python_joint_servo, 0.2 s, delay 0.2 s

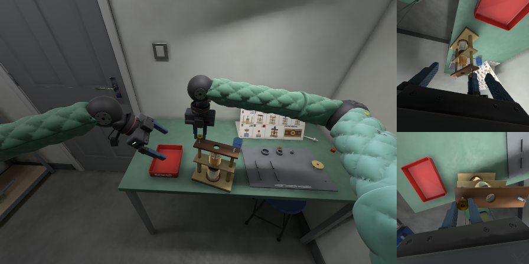R joints 80 39 -77 122 87 -100 -83, 622 -72 269, 0 0 -100, -26 -97 0, 24. L joints 73 57 -72 136 90 -58 -19, 559 71 304, 9 -65 -75, 99 -3 15, 109. Torso joints 680. Base. Camera 148 -8 689, 76 -9 -64, -12 -99 0
right.servo_j([1.397, 0.683, -1.345, 2.135, 1.511, -1.738, -1.447])
right.gripper.move(0.024)
left.servo_j([1.282, 1.000, -1.258, 2.373, 1.570, -1.009, -0.327])
left.gripper.move(0.109)
torso.move(0.680)
base.move(0.000, 0.000, 0.000)

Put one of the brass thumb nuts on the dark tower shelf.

right.servo_j([1.393, 0.684, -1.348, 2.134, 1.506, -1.735, -1.448])
right.gripper.move(0.017)
